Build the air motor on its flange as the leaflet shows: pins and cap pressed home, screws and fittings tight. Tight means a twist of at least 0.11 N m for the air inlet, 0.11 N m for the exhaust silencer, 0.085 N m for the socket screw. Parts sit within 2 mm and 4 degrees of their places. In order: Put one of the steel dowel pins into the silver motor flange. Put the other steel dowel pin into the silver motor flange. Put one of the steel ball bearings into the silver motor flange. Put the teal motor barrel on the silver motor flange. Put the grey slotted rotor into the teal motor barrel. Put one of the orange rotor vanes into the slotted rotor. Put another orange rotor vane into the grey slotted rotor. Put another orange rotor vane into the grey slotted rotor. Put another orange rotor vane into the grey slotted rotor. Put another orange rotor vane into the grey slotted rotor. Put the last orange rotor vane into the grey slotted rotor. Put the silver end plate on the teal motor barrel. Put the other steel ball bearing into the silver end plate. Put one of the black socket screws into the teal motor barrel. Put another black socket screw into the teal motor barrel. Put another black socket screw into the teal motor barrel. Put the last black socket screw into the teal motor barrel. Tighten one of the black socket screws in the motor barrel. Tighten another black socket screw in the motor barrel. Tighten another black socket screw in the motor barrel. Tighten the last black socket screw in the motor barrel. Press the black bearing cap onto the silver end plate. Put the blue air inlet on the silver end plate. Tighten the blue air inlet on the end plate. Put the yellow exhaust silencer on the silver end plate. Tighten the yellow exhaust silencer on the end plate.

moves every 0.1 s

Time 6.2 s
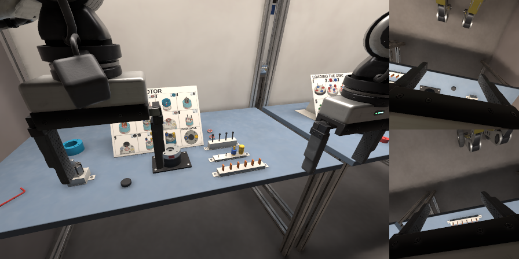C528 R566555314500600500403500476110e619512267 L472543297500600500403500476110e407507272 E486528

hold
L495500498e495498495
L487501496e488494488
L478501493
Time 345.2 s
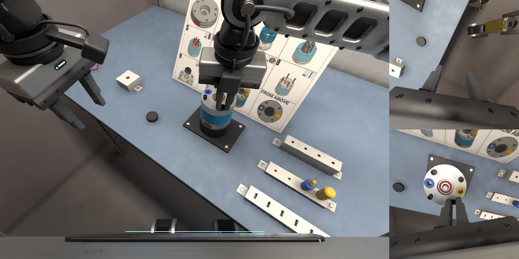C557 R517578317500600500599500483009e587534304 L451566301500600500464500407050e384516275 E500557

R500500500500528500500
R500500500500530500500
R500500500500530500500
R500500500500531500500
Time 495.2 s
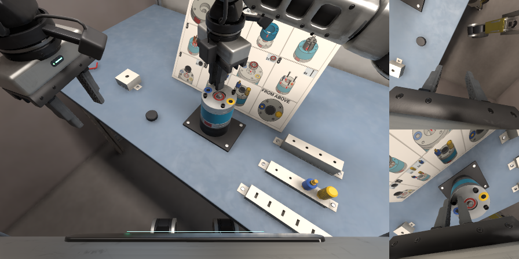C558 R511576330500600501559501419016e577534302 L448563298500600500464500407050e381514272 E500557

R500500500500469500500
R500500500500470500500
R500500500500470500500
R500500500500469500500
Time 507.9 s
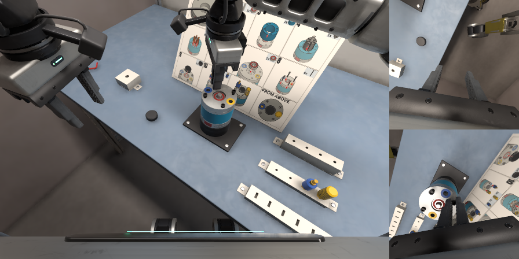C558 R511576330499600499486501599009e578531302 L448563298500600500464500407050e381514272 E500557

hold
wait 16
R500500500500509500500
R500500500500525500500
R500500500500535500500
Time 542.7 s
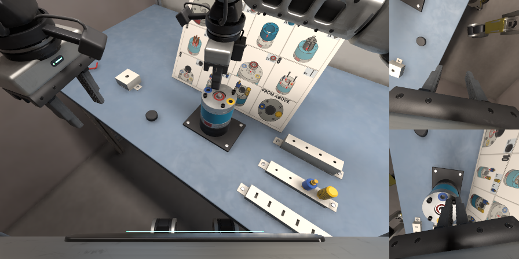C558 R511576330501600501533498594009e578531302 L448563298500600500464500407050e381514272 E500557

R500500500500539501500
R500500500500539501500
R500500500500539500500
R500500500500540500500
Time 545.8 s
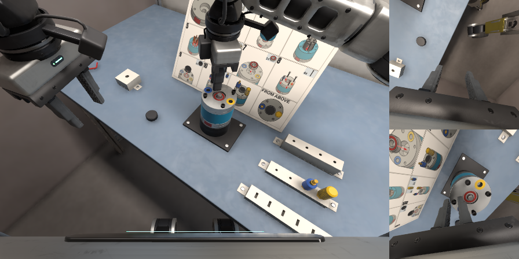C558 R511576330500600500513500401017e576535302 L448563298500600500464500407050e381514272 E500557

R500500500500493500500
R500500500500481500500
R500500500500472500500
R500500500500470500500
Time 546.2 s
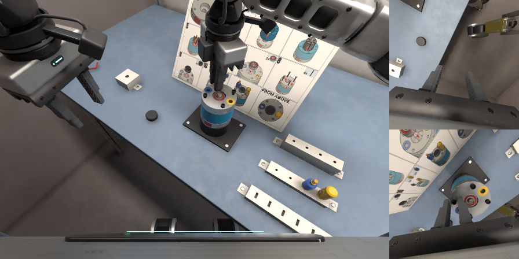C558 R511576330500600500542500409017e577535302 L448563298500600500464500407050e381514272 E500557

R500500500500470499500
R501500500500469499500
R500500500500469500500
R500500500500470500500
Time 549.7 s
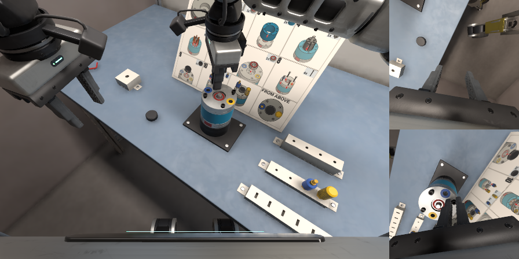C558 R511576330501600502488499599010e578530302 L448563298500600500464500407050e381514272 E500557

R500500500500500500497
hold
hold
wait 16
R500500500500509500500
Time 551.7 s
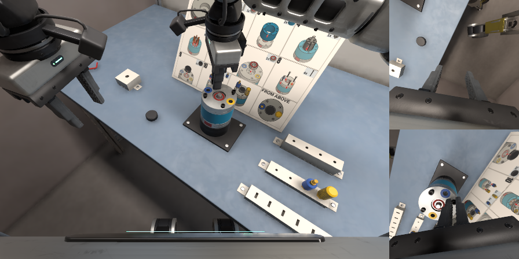C558 R511576330501600502489499599009e578530302 L448563298500600500464500407050e381514272 E500557

R500500500500525500500
R500500500500536501500
R500500500500539501500
R500500500500539500500
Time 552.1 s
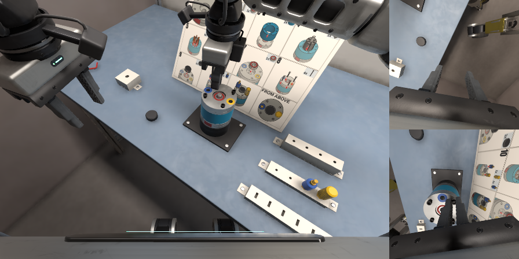C557 R515577334501600501542499591009e581532306 L451564303500600500463500407050e384514278 E500557

R500500500500539500500
R500500500500539500500
R501500500500540500500
R500500500501540500500
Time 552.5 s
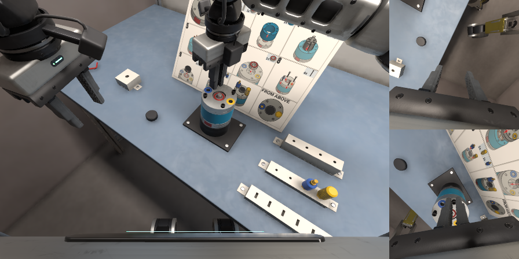C558 R511576330501600501585499552009e577532302 L448563298500600500464500407050e381514272 E500557

R500500500501539500500
R500500500500539501500
R500500500500539501500
R500500500500540500500
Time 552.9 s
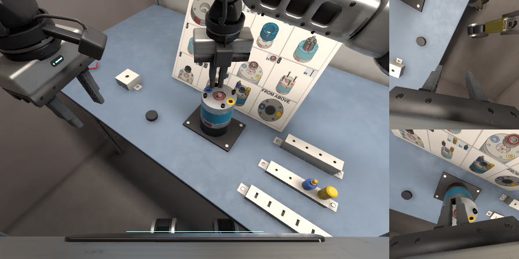C558 R511576330500600501600500496009e577533302 L448563298500600500464500407050e381514272 E500557

R500500500500540500500
R500501500500539500500
R500501500500533500500
R500500500500523500500
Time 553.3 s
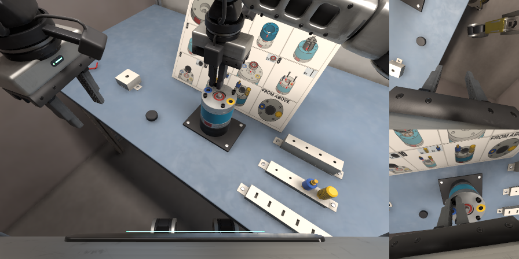C558 R511576330501600500584500446009e577534302 L448563298500600500464500407050e381514272 E500557

R500500500500516500500
R500500500500513500500
R500500500500513500500
R500500500500513500500
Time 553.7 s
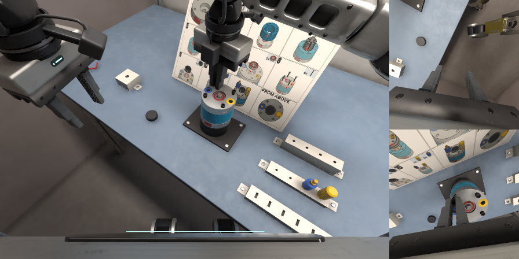C558 R511576330501600500571500429009e577534302 L448563298500600500464500407050e381514272 E500557

R500500500500513500500
R500500500500513500500
R500500500500513500500
R500500500500519501500
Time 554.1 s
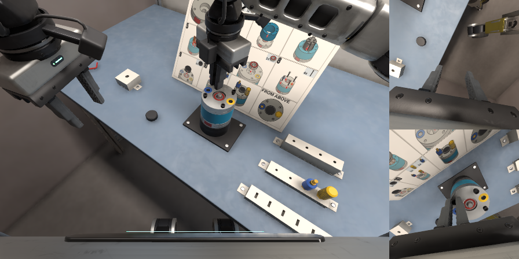C558 R511576330501600500555500416009e576534302 L448563298500600500464500407050e381514272 E500557

R500500500500529501500
R500500500500536500500
R500500500500530500500
R500500500500515500500
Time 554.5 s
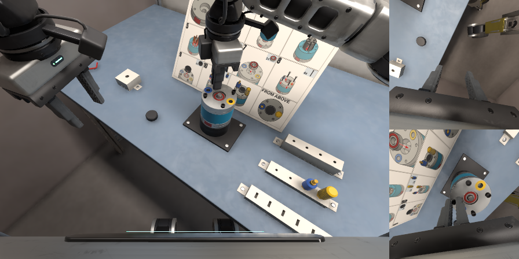C558 R511576330500600500514500401009e577535302 L448563298500600500464500407050e381514272 E500557

hold
hold
R500500500500500500507
hold
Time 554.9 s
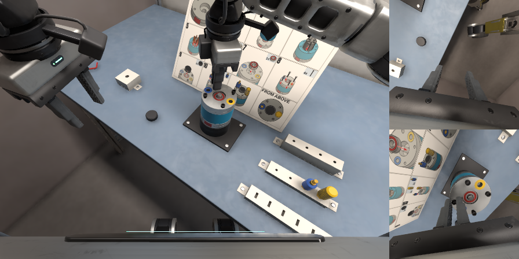C558 R511576330500600500512500401016e577535302 L448563298500600500464500407050e381514272 E500557

hold
hold
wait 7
R500500500500493500500
R500500500500481500500
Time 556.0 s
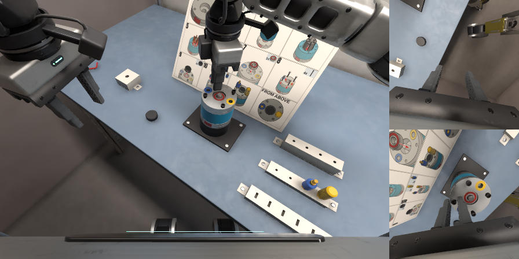C558 R511576330500600500521500402016e577535302 L448563298500600500464500407050e381514272 E500557

R500500500500472500500
R500500500500470500500
R500500500500470499500
R500500500500469499500
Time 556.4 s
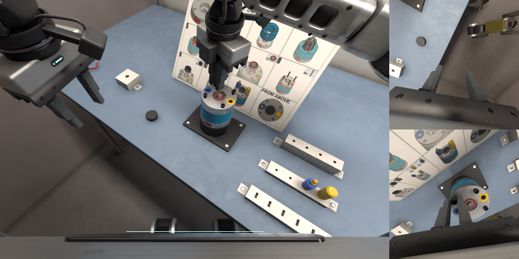C557 R515576334501600500561500420016e580535306 L451564303500600500463500407050e384514278 E500557

R500500500500469500500
R500500500500470500500
R500500500500470500500
R500500500500469500500
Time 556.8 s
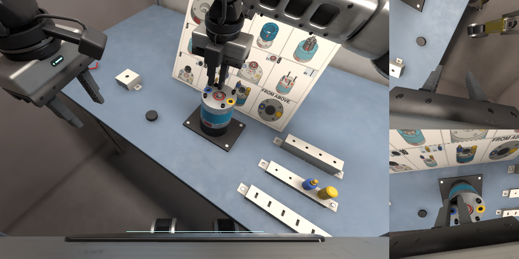C558 R511576330501600500591500458016e577534302 L448563298500600500464500407050e381514272 E500557

R501500500500469500500
R501500500500470499500
R500500500500470499500
R500500500500470500500
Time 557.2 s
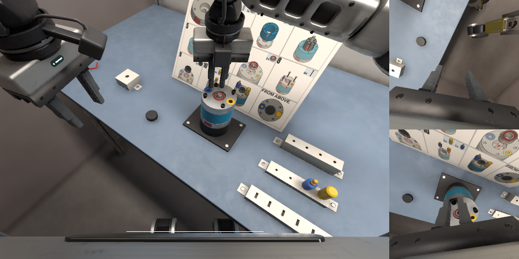C558 R512576330501600501600499503016e577533302 L448563298500600500464500407050e381514272 E500557

R500500500500470500500
R500500500500470500500
R499500500500469500500
R500500500500469499500
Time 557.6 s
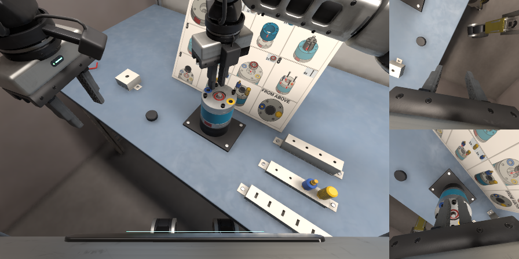C558 R511576330501600501588499547016e577532302 L448563298500600500464500407050e381514272 E500557

R500500500500470499500
R500500500499470500500
R500500500499470500500
R500500500500470500500
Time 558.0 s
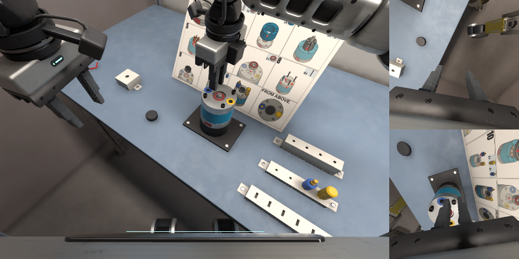C558 R511576330501600501558499582016e577531302 L448563298500600500464500407050e381514272 E500557

R500500500500469500500
R500500500500469500500
R500500500500470500500
R500500500500470499500
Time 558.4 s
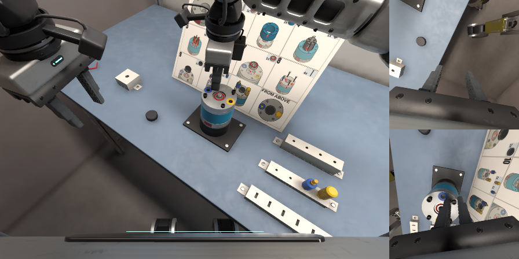C558 R511576330501600501515498599016e577531302 L448563298500600500464500407050e381514272 E500557

R500500500500470499500
R500500500500476500500
hold
hold
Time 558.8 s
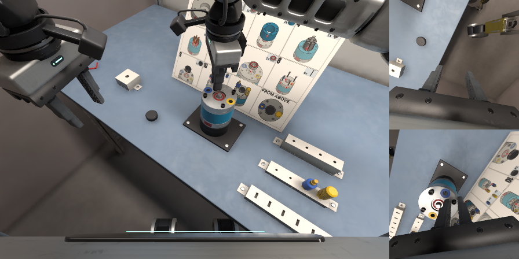C557 R515576334501600502489498599016e581531306 L451564303500600500463500407050e384514278 E500557

R500500500500500500500
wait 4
R500500501500500500496
hold
R500500500500500500497
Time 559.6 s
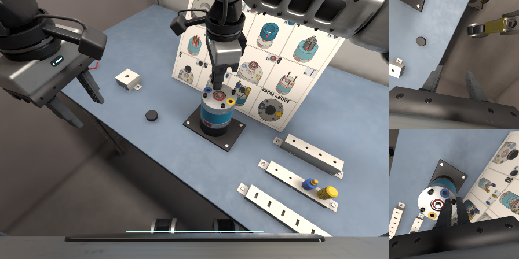C558 R512576330501600501487499599009e578530302 L448563298500600500464500407050e381514272 E500557

hold
R500500501500500500497
hold
R500500500
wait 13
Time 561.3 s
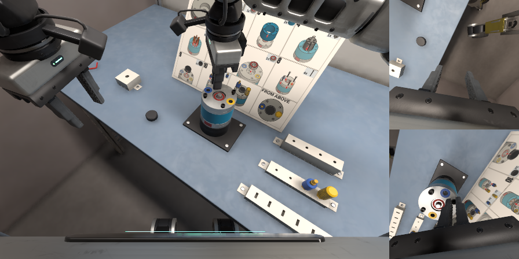C558 R512576330501600501488499599009e578530302 L448563298500600500464500407050e381514272 E500557

R500500500500509500500
R500500500500525500500
R500500500500536500500
R500500500501539501500
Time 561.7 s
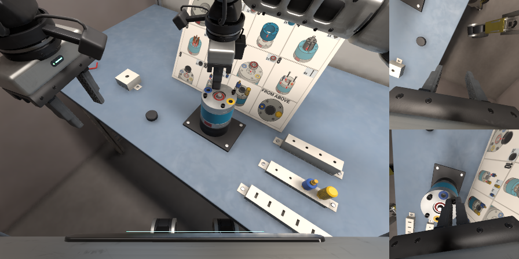C558 R512576330501600501520499598009e577531302 L448563298500600500464500407050e381514272 E500557

R500500500501539501500
R500500500500539500500
R500500500500534500500
R500500500500523500500
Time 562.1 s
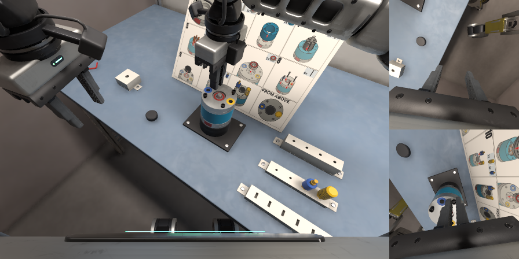C558 R511576330501600501569498573009e577531302 L448563298500600500464500407050e381514272 E500557

R500500500500516500500
R500500500500513500500
R500500500500513500500
R500500500500513500500
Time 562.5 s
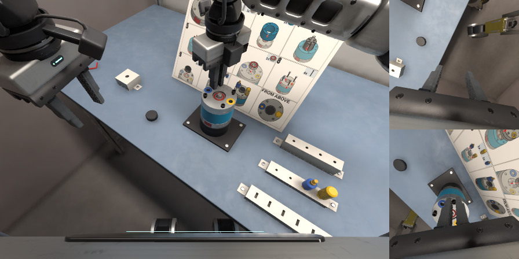C558 R512576330501600501583499556009e577532302 L448563298500600500464500407050e381514272 E500557

R500500500500513500500
R500500500500513500500
R500500500500513500500
R500500500500495500500
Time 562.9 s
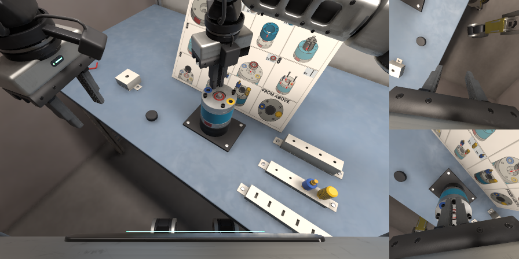C558 R512576330501600500593499538009e577532303 L448563298500600500464500407050e381514272 E500557

hold
hold
hold
hold
R500500500500500500508
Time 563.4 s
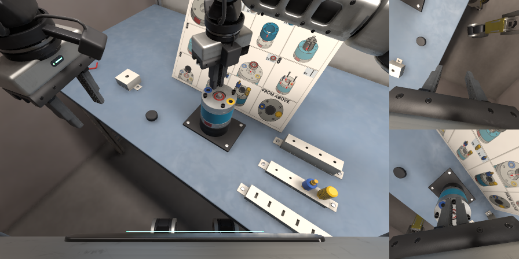C558 R512576330501600500589499546009e577532302 L448563298500600500464500407050e381514272 E500557

hold
hold
hold
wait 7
R500500500500493500500
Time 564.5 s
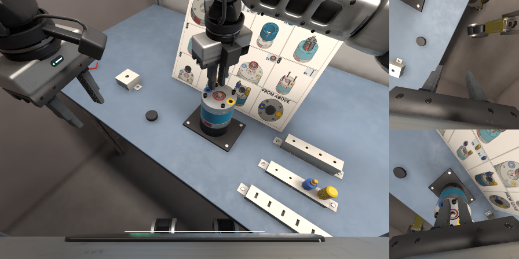C558 R511576330501600500588499547017e577532302 L448563298500600500464500407050e381514272 E500557

R500500500500481500500
R500500500500472500500
R500500501500470500500
R500500501500470499500
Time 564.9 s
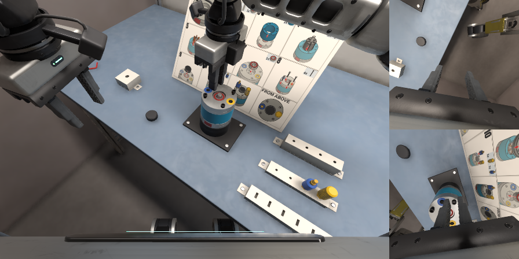C558 R511576330501600501562498579017e577531302 L448563298500600500464500407050e381514272 E500557

R500500500500469499500
R500500500500476500500
R500500500500489500500
hold
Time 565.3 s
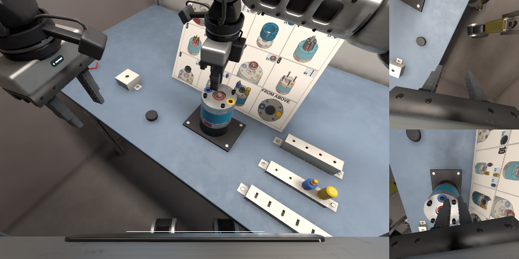C557 R515576334501600501539498592017e580531306 L451564303500600500463500407050e384514278 E500557

R500500500
hold
R501500500
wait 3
R500500500500500500493
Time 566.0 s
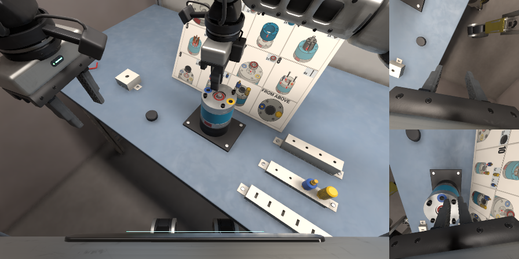C558 R512576330502600502538498592017e577531302 L448563298500600500464500407050e381514272 E500557

hold
R500500501500500500496
hold
R500500501500500500497
R500500500500500500497
R500500500500500500497
R500500500500500500497
R500500500500500500497
R500500500500500500497
R500500500500500500497
R500500500500500500497
R500500500500500500497
R500500500500500500497
R500500500500500500497
R500500500500500500497
R500500500500500500497
R500500500500500500497
R500500500500500500497
R500500500500500500497
hold
R500500500500500500497
R500500500500500500497
hold
R500500500500500500497
hold
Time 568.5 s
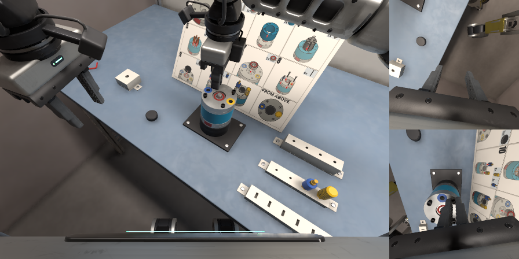C558 R512576330502600501538498593009e577531302 L448563298500600500464500407050e381514272 E500557

R500500500500503500497
R500500500500507500497
R500500500500510500500
R500500500500509500500
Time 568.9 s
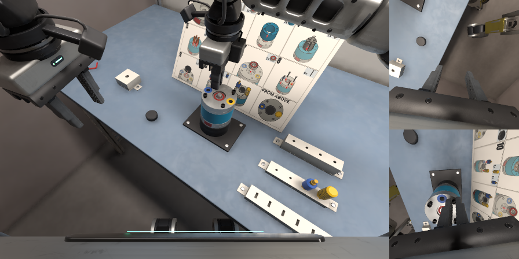C558 R512576330502600501546498589009e577531303 L448563298500600500464500407050e381514272 E500557

R500500500500506500500
R500500500500505500500
R500500500500504500500
R500500500500504500500
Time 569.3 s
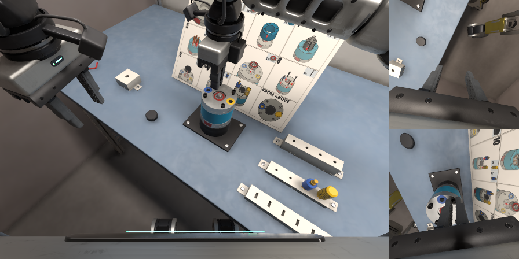C558 R512576330502600501552499585009e577531303 L448563298500600500464500407050e381514272 E500557

R500500500500504500500
R500500500500504500500
R500500501500504500500
R500500501500504500500
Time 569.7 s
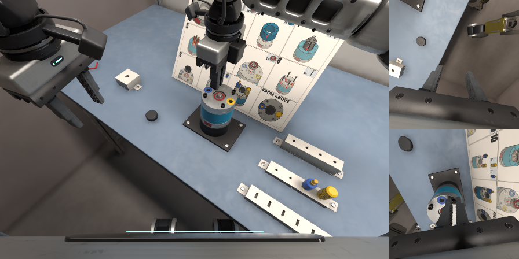C558 R512576330502600500557499582009e577531303 L448563298500600500464500407050e381514272 E500557

R500500500500499500500
hold
hold
hold
hold
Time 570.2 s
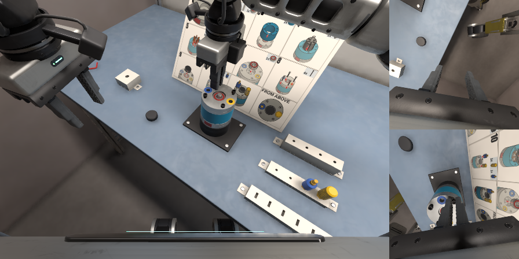C558 R512576330502600500557499582009e577531303 L448563298500600500464500407050e381514272 E500557

R500500500500500500514
R500500500500500500507
hold
hold
hold
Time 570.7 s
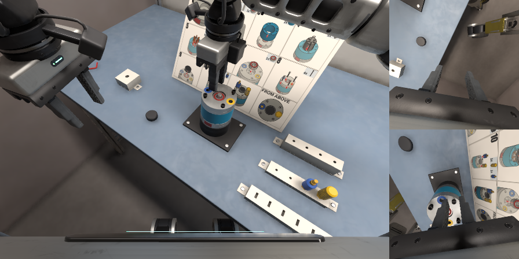C558 R512576330502600500557499582023e577531303 L448563298500600500464500407050e381514272 E500557

hold
hold
hold
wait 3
R500500500500496500500
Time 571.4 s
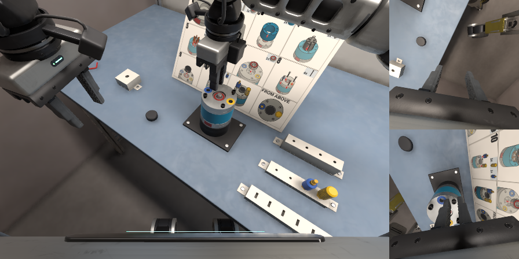C558 R512576330502600500557499582016e577531303 L448563298500600500464500407050e381514272 E500557

R500500500500488500500
R500500500500483500500
R500500500500486500500
hold
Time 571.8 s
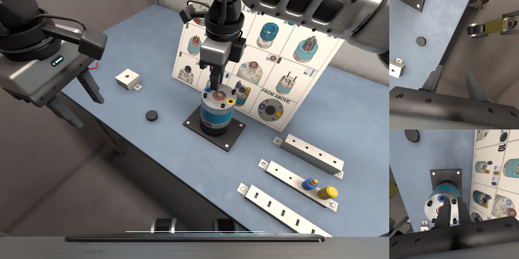C558 R512576330502600501539499592016e577531303 L448563298500600500464500407050e381514272 E500557

hold
R500500501
hold
hold
